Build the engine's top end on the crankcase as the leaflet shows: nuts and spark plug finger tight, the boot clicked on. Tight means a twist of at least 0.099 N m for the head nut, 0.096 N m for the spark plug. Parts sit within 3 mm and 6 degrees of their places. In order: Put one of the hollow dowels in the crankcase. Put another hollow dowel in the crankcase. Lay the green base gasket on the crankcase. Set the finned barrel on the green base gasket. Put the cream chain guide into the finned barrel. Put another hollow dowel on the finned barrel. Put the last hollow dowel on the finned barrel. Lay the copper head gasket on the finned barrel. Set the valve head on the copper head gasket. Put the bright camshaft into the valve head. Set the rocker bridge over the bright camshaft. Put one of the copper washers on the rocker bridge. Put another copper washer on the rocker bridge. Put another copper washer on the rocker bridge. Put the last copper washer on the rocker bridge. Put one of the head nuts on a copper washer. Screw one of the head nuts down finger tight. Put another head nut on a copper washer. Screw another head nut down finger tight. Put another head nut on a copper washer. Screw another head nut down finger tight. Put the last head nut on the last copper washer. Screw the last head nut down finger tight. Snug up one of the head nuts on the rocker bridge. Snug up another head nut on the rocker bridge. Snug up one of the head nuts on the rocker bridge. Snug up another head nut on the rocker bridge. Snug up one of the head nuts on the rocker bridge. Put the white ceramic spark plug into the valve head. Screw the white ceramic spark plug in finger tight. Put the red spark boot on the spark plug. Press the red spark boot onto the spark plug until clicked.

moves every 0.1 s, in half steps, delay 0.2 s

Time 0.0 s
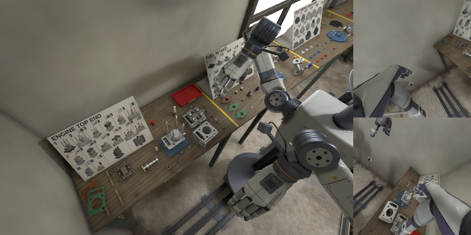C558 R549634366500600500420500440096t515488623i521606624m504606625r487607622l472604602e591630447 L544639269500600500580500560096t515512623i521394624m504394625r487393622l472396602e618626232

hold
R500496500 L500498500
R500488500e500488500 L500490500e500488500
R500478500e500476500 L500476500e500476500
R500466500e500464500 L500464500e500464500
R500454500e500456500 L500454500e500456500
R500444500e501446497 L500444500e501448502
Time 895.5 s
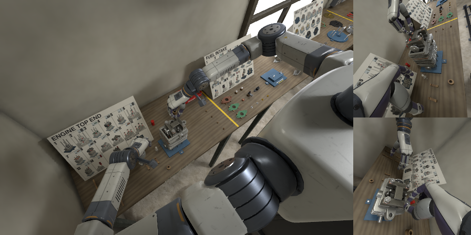C558 R493683368500600500403500474000t526539624i524561625m507544574r490540566l479539560e588606403 L456697321499600500478500403082t515502624i524405625m506405625r490460566l478461559e448612225

R496500496499516499500
R497500494499522499500e500510497
R496500496500522500500
hold
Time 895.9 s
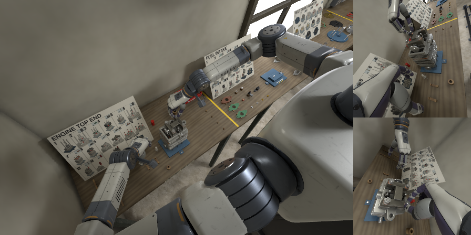C558 R493683368500600500402500480000t525539624i524561625m507544574r490540566l479539560e588607403 L456697321499600500478500403082t515502624i524405625m506405625r490460566l478461559e448612225

hold
R494500497500502500500
hold
hold
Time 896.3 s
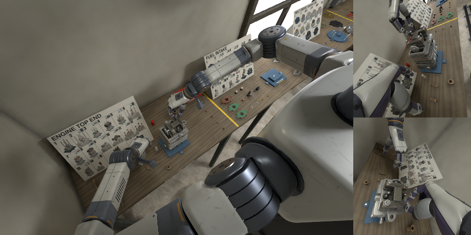C558 R494683368500600500401500487000t525539624i524561625m507544574r490540566l479539560e589608403 L456697321499600500478500403082t515502624i524405625m506405625r490460566l478461559e448612225

R496500496500508500500
R496500496500516500500
R496500496500522500500
R494500497500522500500
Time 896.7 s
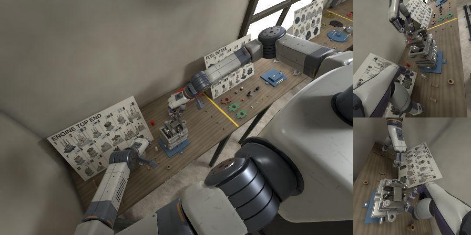C558 R494683368500600500400500490000t525539624i524561625m507544574r490540566l479539560e589608403 L456697321499600500478500403082t515502624i524405625m506405625r490460566l478461559e448612225

hold
hold
hold
R494500497499514501500
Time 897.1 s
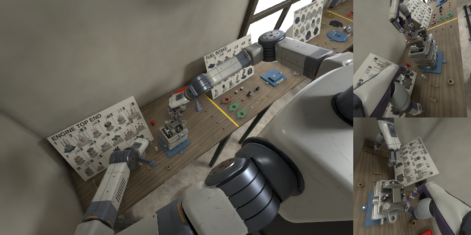C558 R494683368500600500400500501000t525539624i524561625m507544574r490540566l479539560e590612402 L457697321499600500478500403082t515502624i524405625m506405625r490460566l478461559e448612225

R494500497499526501500
R494500497500532500500
R494500497500532500500
R494500497500522500500
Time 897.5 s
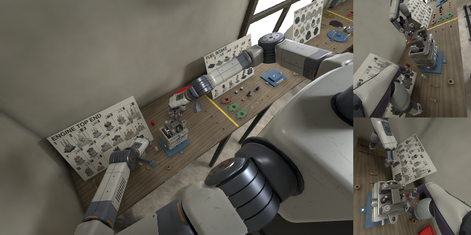C558 R494683368500600500400500508000t525539624i524561625m507544574r490540566l479539560e591614402 L456697321499600500478500403082t515502624i524405625m506405625r490460566l478461559e448612225

hold
hold
hold
R493500498501510501500
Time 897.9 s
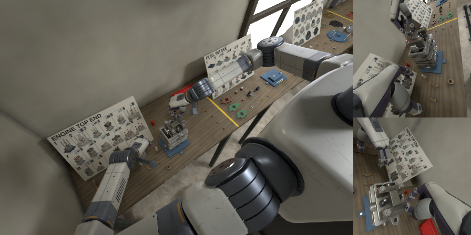C558 R494683368500600500403500522000t525539624i524561625m507544574r490540566l479539560e590617400 L456697321499600500478500403082t515502624i524405625m506405625r490460566l478461559e448612225

R494500497501520501500
R494500497500526500500e487514490
R493500498500526500500e486512491
R493500498500518500500e487506493
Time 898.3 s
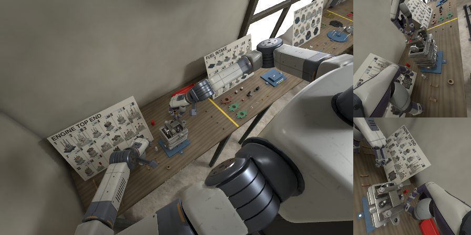C558 R495683368500600500405500530000t525539624i524561625m507544574r490540566l479539560e590618400 L457697321499600500478500403082t515502624i524405625m506405625r490460566l478461559e448612225

hold
R492500500
hold
hold
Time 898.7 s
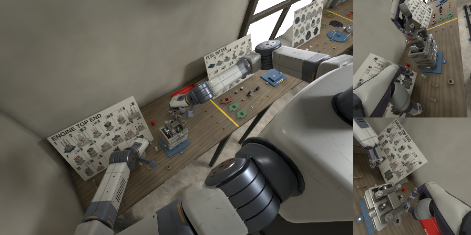C558 R495683368500600500408500539000t524539624i524561625m507544574r490540566l479539560e589620399 L456697321499600500478500403082t515502624i524405625m506405625r490460566l478461559e448612225

R492500500500512500500
R493500498500522500500
R493500498500528500500
R493500498500526500500
R493500498501518501500
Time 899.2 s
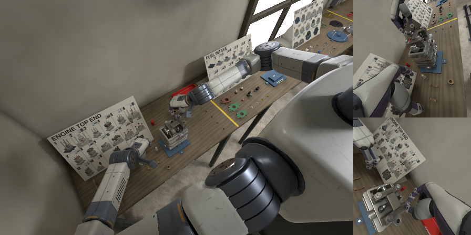C558 R495683368500600500411500546000t523538624i524562625m507544574r490540566l479539560e588621398 L457697321499600500478500403082t515502624i524405625m506405625r490460566l478461559e448612225

hold
hold
hold
hold
